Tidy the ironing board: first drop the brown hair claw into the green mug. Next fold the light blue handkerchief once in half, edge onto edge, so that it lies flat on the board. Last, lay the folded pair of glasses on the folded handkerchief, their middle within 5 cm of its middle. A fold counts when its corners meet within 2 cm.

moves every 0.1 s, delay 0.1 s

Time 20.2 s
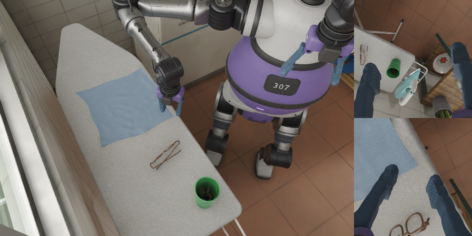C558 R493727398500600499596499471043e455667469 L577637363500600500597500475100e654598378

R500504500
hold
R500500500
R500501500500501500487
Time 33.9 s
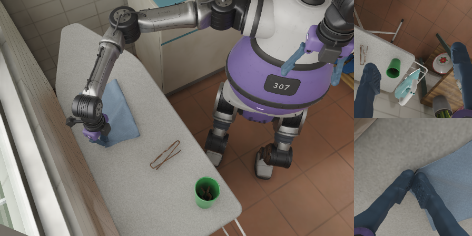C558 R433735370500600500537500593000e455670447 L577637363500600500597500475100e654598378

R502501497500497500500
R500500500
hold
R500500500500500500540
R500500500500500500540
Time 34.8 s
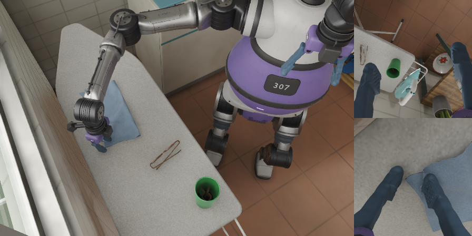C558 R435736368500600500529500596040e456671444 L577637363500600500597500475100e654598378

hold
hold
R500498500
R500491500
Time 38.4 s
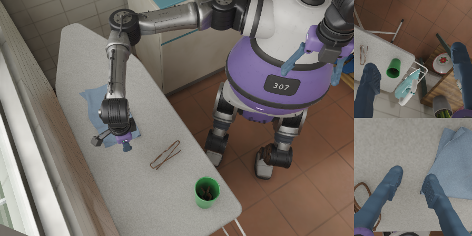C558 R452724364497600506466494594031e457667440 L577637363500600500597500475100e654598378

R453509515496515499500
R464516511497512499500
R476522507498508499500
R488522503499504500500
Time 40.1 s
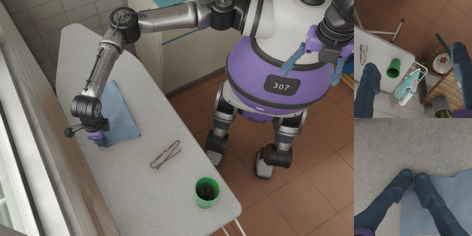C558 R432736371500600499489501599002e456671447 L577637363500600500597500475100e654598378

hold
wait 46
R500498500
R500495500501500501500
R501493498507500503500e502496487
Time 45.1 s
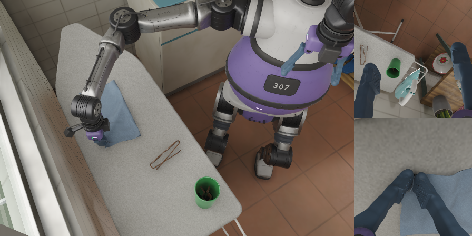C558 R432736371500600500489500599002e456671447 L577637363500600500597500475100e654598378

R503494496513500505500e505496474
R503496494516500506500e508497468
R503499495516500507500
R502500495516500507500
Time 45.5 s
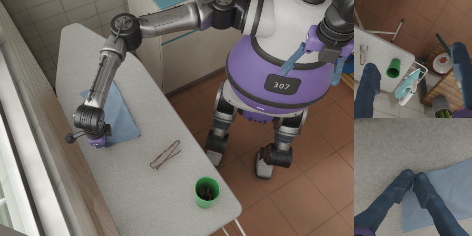C558 R433733369492598519489480597002e457669437 L577637363500600500597500475100e654597378

R502501496516500506500
R503502496516500507500
R503503496514500507500
R502502497509500504500
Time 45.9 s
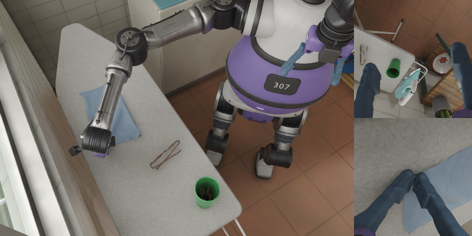C558 R434734367483589542493457590002e463671422 L577637363500600500597500475100e654597378

hold
hold
hold
hold
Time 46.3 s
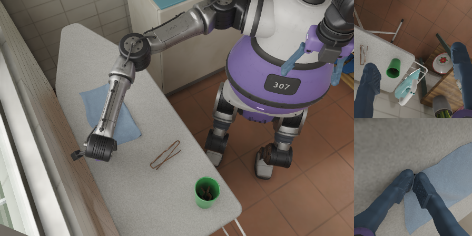C558 R434734367481587546494452587002e466672417 L577637363500600500597500475100e654597378

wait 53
R500500500500500500520
hold
hold
hold
hold
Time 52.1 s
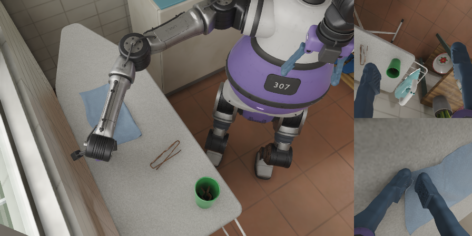C558 R434734367481587546494452587019e466671417 L577637363500600500597500475100e654597378

hold
R500499499
R501492496
R503484493
R504475494
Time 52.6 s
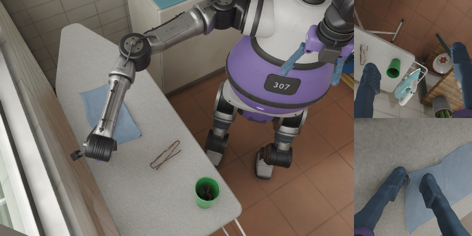C558 R434733366481587546494452587022e466671416 L577637363500600500597500475100e654597378

R508470495499498499500
R522477494497492497500
R536487492495487495500e493491513 Le500501500
R542493491495486494500e493494511
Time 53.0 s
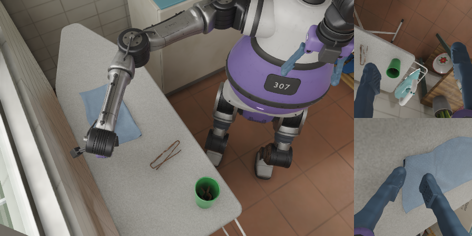C558 R440722363480588543488454588022e465667418 L577637363500600500597500475100e654597378

R544496491495486493500e497498507
R544497491495485493500e498497504
R544497490495485493500
R544497490495485492500
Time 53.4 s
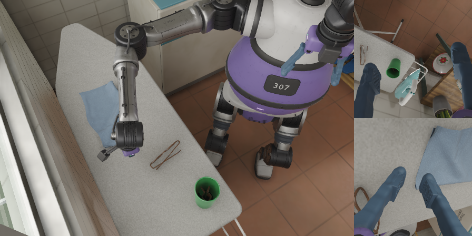C558 R459719359480593531464464586022e463665422 L577637363500600500597500475100e654598378

R544497491494486492500
R543496491494486493500
R541498491495486493500
R533504493496489495500
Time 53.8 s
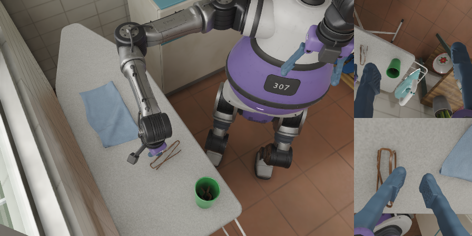C558 R478718355484597518442476578022e463665421 L577637363500600500597500475100e654598378

R523508495497492496500
R511506498
R503502499
hold
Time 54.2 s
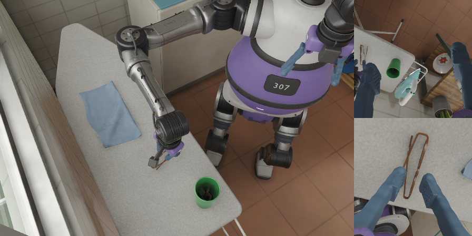C558 R489720353487598512431482571022e464666419 L577637363500600500597500475100e654598378

hold
R500500500500500500540
hold
hold
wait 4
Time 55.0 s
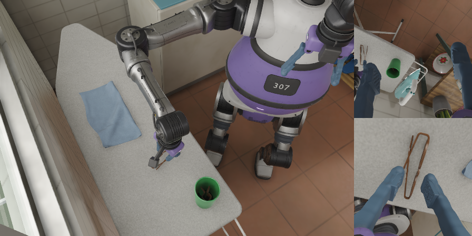C558 R489720352488598512431483571027e464666419 L577637363500600500597500475100e654598378

hold
R500503501
R502514505e498503504
R503525508e498506504
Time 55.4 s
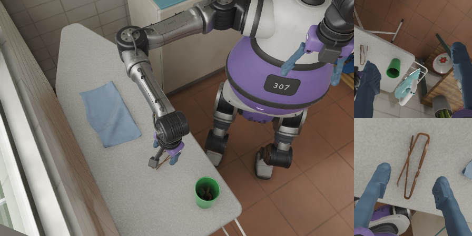C558 R489720353488598512431483571062e464667419 L577637363500600500597500475100e654598378

R501527506e498509505
R499524503e499509503
R498520502e499507503
R498515502e499504502
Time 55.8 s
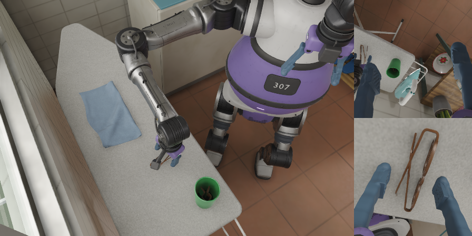C558 R490730355488598512431483571062e464670421 L577637363500600500597500475100e654597378

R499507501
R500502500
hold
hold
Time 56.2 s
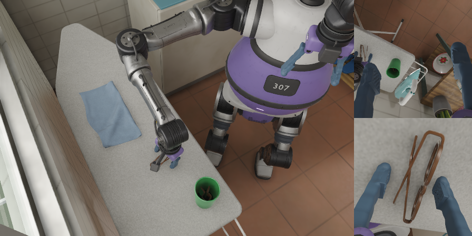C558 R489735356488598512432483571062e463671421 L577637363500600500597500475100e654598378

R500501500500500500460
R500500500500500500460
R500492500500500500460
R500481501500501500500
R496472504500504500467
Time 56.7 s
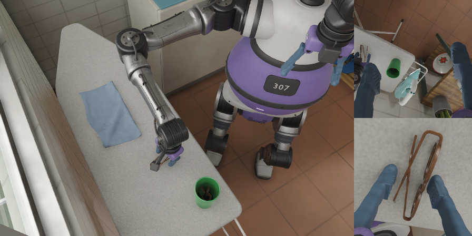C558 R489733356488599512432483571040e463671421 L577637363500600500597500475100e654598378

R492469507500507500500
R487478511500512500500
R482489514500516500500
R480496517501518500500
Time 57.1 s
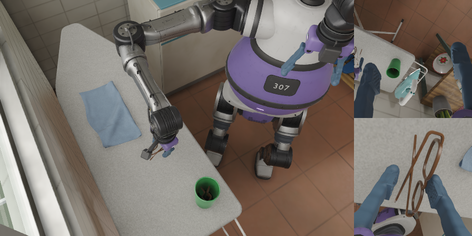C558 R485722360490599513443483580041e461667426 L577637363500600500597500475100e654598378

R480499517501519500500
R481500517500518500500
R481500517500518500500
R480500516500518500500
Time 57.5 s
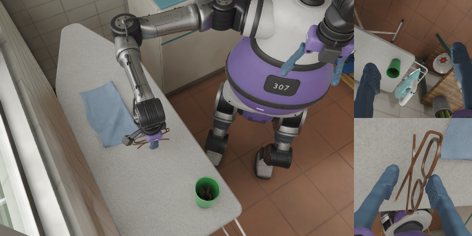C558 R476721367494599516467483593041e458667434 L577637363500600500597500475100e654598378

R480500516500518500500
R480500516500518500500e496497518
R480500517501518500500e496495519
R481500517500518500500
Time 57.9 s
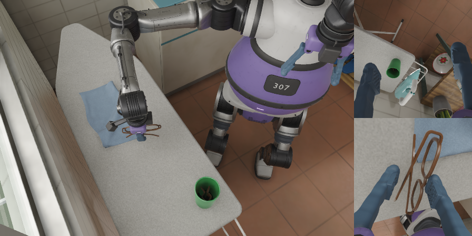C558 R467721374499599517495483598039e456667443 L577637363500600500597500475100e654598378

R481500516500518500500
R480500516500518500500
R480500516500518500500
R481500517500518500500
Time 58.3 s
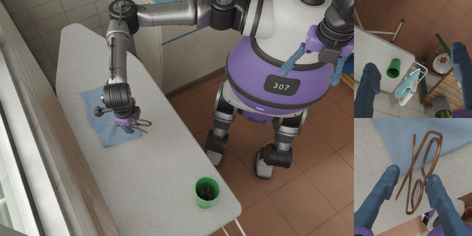C558 R458721382504599516522483596039e455666452 L577637363500600500597500475100e654598378

R481500517500518500500
R480500516501518500500
R480500516501518500500
R481500516500518500500
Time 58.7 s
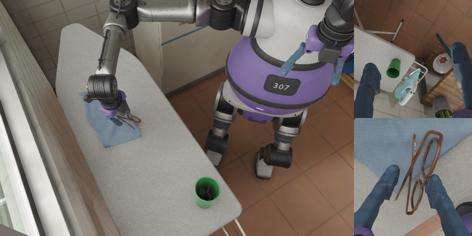C558 R450721388508598515545483587039e455666459 L577637363500600500597500475100e654598378

R480500516500518501500
R480500516500518501500
R480501516500518500500
R480506516500518500500
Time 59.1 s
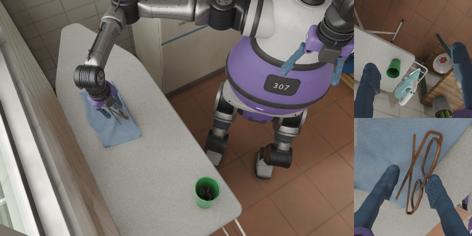C558 R440722397512599512571483569039e455666466 L577637363500600500597500475100e654598378

R481511516500517500500
R485518513500514500500
R490523508500510500500
R495521504
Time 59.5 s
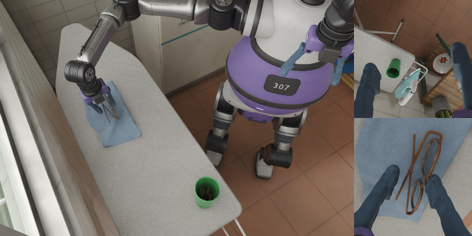C558 R434726402515598509584482552039e456666471 L577637363500600500597500475100e654598378

R498517501500501501500
R500512501
hold
hold
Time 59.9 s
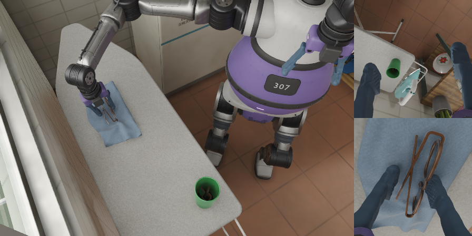C558 R432732403515599508586483547039e456667471 L577637363500600500597500475100e654598378

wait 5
R501507501500500500500
R499501500
hold
hold
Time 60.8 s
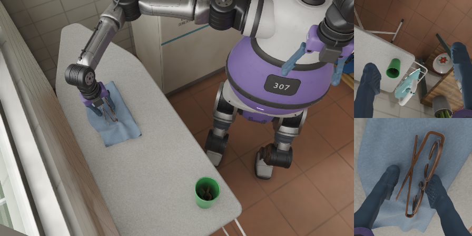C558 R432732403515599508586483547039e456667471 L577637363500600500597500475100e654598378

hold
R500500500
hold
hold
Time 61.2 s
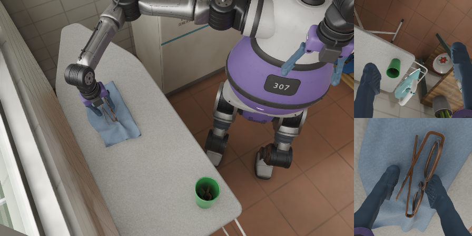C558 R432732403515599508586483547039e456667471 L577637363500600500597500475100e654598378

hold
R500500500500500500521
hold
hold
hold
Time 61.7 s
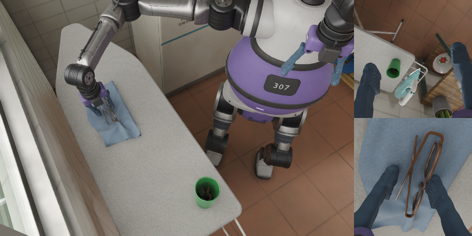C558 R431732403515599508586483547041e456667471 L577637363500600500597500475100e654598378

hold
R501497500
R501493501
R500482501
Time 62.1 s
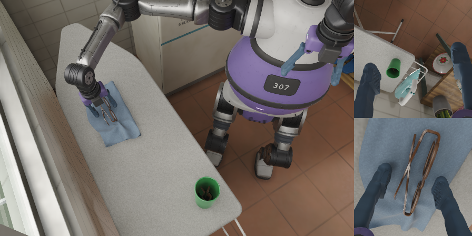C558 R432731403515599508586483547060e456667471 L577637363500600500597500475100e654598378

R500470500
R506461503
R514456508
R520456512
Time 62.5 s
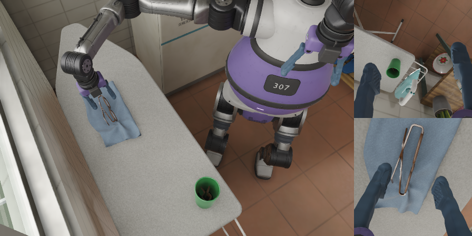C558 R434717404515599508586483547060e456665473 L577637363500600500597500475100e654598378

R525459515
R524465514
R520471512
R513483508
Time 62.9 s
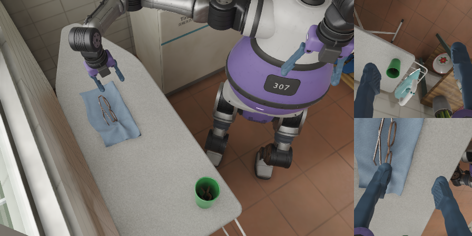C558 R444699410514599507587484547060e458664480 L577637363500600500597500475100e654598378

R505494503
hold
hold
hold
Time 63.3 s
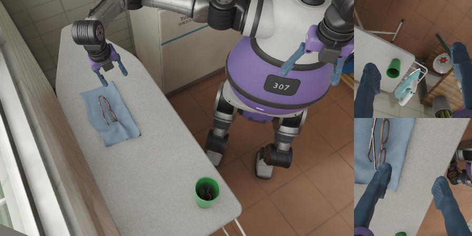C558 R446696412515599508586483547060e458664482 L577637363500600500597500475100e654598378

hold
hold
hold
hold
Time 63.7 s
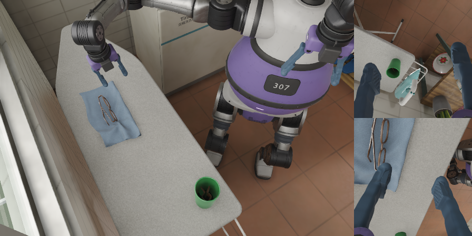C558 R446697412515599508586483547060e458664481 L577637363500600500597500475100e654598378

hold
hold
hold
hold
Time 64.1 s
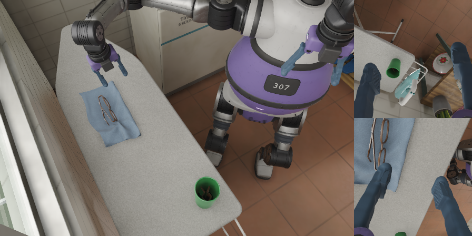C558 R446697412515599508586483547060e458664481 L577637363500600500597500475100e654598378

done
